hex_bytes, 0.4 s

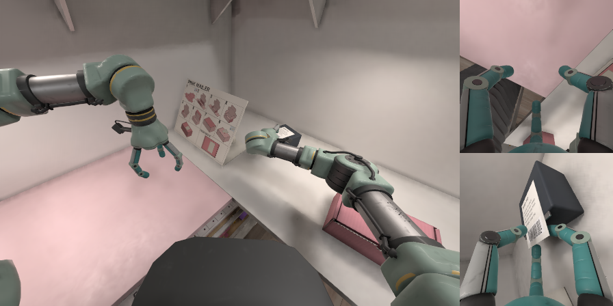R 212 441 616, 49 41 76, -42 88 -21, 36, tips 0 -26 147, 23 13 147, -23 13 147. L -206 339 327, 0 100 -2, -30 1 95, 84, tips 0 49 146, 43 -25 147, -43 -25 146. Base. Camera 519, 0 67 75, 100 0 0

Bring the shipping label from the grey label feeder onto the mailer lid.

800800800800800800DAE80083C8007D67EE80182A7F780180080080080080080068D800800800800800800800800800800800800
